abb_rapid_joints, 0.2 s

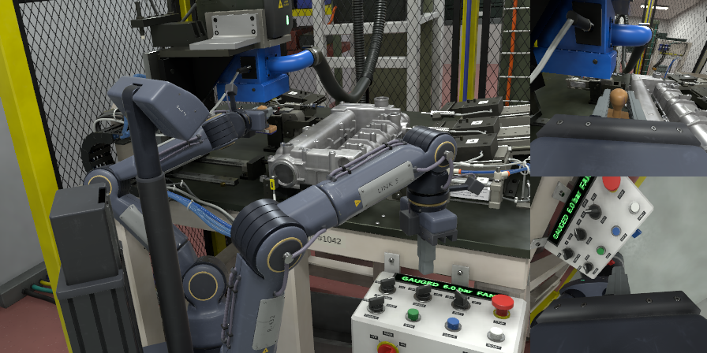R joints -42 14 -29 69 -13 103 11, 421 -202 936, 0 0 -100, 0 -100 0, 0. L joints -12 -36 9 111 -92 66 -114, 299 428 1106, 66 75 -4, 75 -67 0, 30. Torso joints 210. Camera -37 -945 1451, 22 91 -35, 96 -26 -9
T_ROB_R: MoveAbsJ [-42.4,14.5,-29.3,68.6,-13.0,103.2,10.9], vmax, fine, tool0;
T_ROB_R: g_MoveTo 0.0;
T_ROB_L: MoveAbsJ [-12.2,-35.6,8.8,110.7,-92.3,65.6,-113.7], vmax, fine, tool0;
T_ROB_L: g_MoveTo 29.7;
Set_torso [210.0];

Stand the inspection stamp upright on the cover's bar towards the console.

T_ROB_L: MoveAbsJ [-15.0,-32.8,14.0,106.0,-85.6,66.6,-118.7], vmax, fine, tool0;
T_ROB_L: g_MoveTo 0.0;
